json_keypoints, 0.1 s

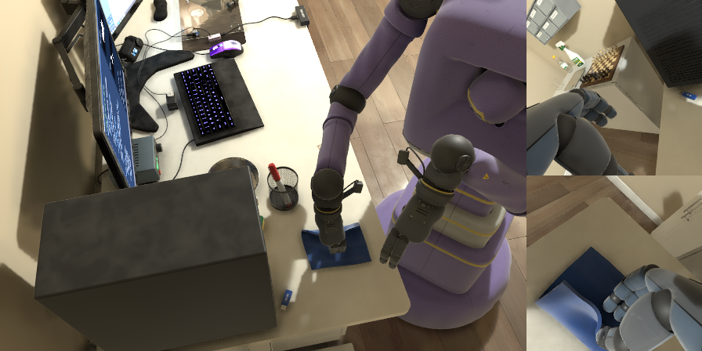R 473 -224 33, -27 -25 -93, 68 63 -37, 19, tips 17 23 106, 26 58 106, 7 58 106. L 523 -59 266, 0 0 -100, -100 0 0, 83, tips 17 11 104, 26 -92 107, 7 -92 107. Camera 982 3 1095, -44 -37 -82, -57 82 -7
{"right": {"points": [505.3, -195.0, 144.5, 459.3, -236.9, 40.0, 486.2, -212.1, 25.6], "thumb": [16.8, 22.5, 105.5], "index": [26.3, 57.5, 106.5], "middle": [7.2, 57.5, 106.5]}, "left": {"points": [522.9, -58.8, 385.9, 471.4, -58.6, 266.0, 574.0, -58.6, 265.7], "thumb": [16.8, 10.8, 104.2], "index": [26.3, -91.8, 106.6], "middle": [7.2, -91.8, 106.6]}}

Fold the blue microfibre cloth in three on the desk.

{"right": {"points": [497.9, -202.4, 149.3, 459.5, -236.9, 38.0, 496.0, -203.3, 26.7], "thumb": [16.7, 16.6, 105.2], "index": [26.3, 62.9, 106.4], "middle": [7.2, 62.8, 106.4]}, "left": {"points": [522.9, -58.8, 385.8, 471.4, -58.7, 265.8, 574.0, -58.7, 265.7]}}
